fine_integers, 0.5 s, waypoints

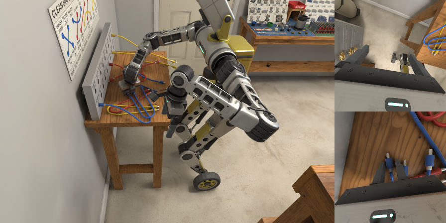R 496 -91 796, 18 -37 -91, -90 -44 0, 28. L 337 380 1012, 20 0 -98, 0 -100 0, 110. Base. Camera 442 920 1590, -14 -71 -69, -99 15 4
49556,-9080,79565,24394,-15117,5202,2821,33726,37960,101151,-31255,11,-3080,11000,0,0,0

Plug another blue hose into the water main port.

49553,-9072,79576,24395,-15122,5194,21,33750,37937,101180,-31252,11,-3081,11000,-14,0,-1
